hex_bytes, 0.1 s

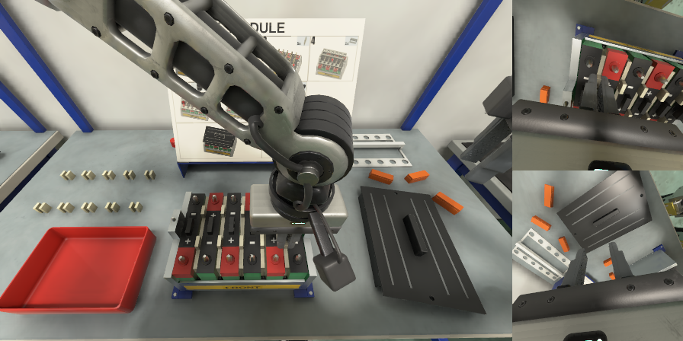R 320 215 202, 0 100 0, -44 0 -90, 36. L 48 323 133, 0 100 0, -100 0 -1, 5. Base. Head 0 49. Camera 432, 0 75 66, 100 0 0

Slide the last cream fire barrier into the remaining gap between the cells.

800800800800800800ACA800800800800800800D12800800800800800
